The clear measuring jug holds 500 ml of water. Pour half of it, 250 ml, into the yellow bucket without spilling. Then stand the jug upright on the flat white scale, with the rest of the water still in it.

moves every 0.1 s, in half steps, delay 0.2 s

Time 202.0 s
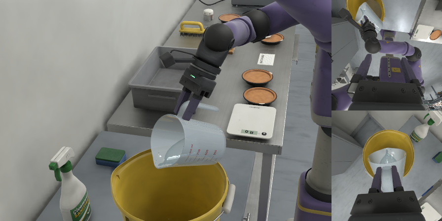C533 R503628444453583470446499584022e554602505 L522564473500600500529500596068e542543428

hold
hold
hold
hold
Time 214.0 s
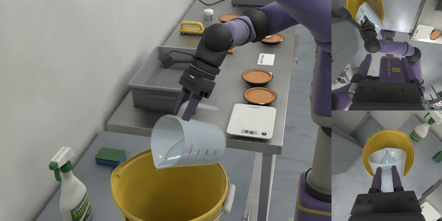C533 R502629444454584471446500584022e554601505 L522564473500600500529500596068e542543428

hold
hold
hold
hold
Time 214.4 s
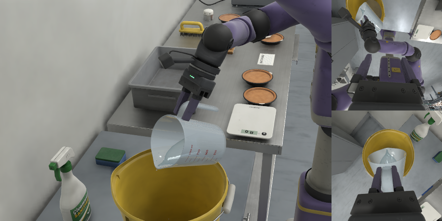C533 R502629444454584471446500584022e554601505 L522564473500600500529500596068e542543428

hold
hold
hold
hold
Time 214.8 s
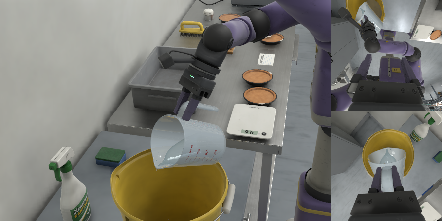C533 R502629444454584471446500584022e554601505 L522564473500600500529500596068e542543428

hold
hold
hold
hold
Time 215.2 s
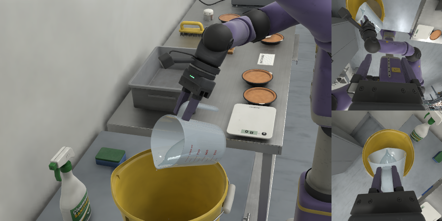C533 R502629444454584471446500584022e554601505 L522564473500600500529500596068e542543428

hold
hold
hold
hold
